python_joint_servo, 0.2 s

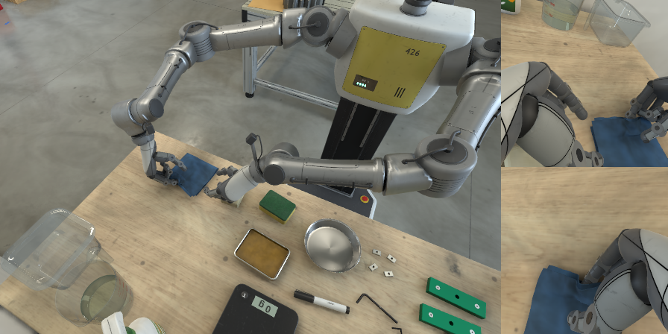R joints 36 76 -36 85 106 -73 38, 589 -470 33, -40 64 -66, 80 -10 -59, 14, tips 15 29 134, 16 72 135, 7 47 80, -11 43 71. L joints 88 9 -84 68 -121 30 -66, 584 -344 74, -21 -77 -60, -97 10 20, 28, tips 14 -20 134, 16 -81 135, 7 -47 80, -11 -44 71. Torso joints 738. Camera 948 -49 759, -54 -26 -80, -44 90 1
right.servo_j([0.628, 1.319, -0.627, 1.485, 1.847, -1.266, 0.665])
right.gripper.move(0.014)
right.move_thumb(0.015, 0.029, 0.134)
right.move_index(0.016, 0.072, 0.135)
right.move_middle(0.007, 0.047, 0.080)
right.move_ring(-0.011, 0.043, 0.071)
left.servo_j([1.531, 0.149, -1.468, 1.195, -2.113, 0.522, -1.156])
left.gripper.move(0.028)
left.move_thumb(0.014, -0.020, 0.134)
left.move_index(0.016, -0.081, 0.135)
left.move_middle(0.007, -0.047, 0.080)
left.move_ring(-0.011, -0.044, 0.071)
torso.move(0.738)

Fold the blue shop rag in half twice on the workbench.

right.servo_j([0.624, 1.320, -0.627, 1.505, 1.844, -1.258, 0.680])
right.gripper.move(0.015)
right.move_thumb(0.015, 0.028, 0.134)
left.move_thumb(0.013, -0.019, 0.135)
left.move_ring(-0.011, -0.043, 0.071)
